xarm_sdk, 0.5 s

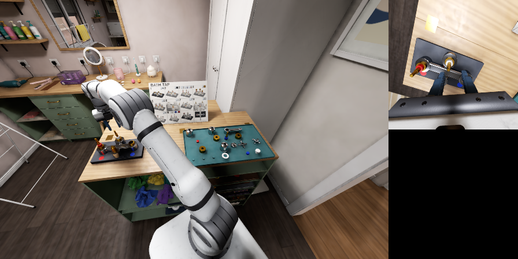R 706 207 164, -1 -1 -100, 7 -100 1, 37. Base. Head -31 43. Camera -4 108 657, 63 -38 -68, -51 -86 0
arm.set_servo_cartesian([705.5, 207.0, 163.8, 179.6, 0.3, 4.0])
arm.set_gripper_position(286)
base.move(0.0, 0.0, 0.0)
head.move(-30.9, 42.7)

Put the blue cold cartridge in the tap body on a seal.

arm.set_servo_cartesian([652.0, 99.9, 169.6, 179.6, 0.5, 3.9])
arm.set_gripper_position(298)
base.move(-0.1, 0.0, 0.0)
head.move(-30.8, 42.7)
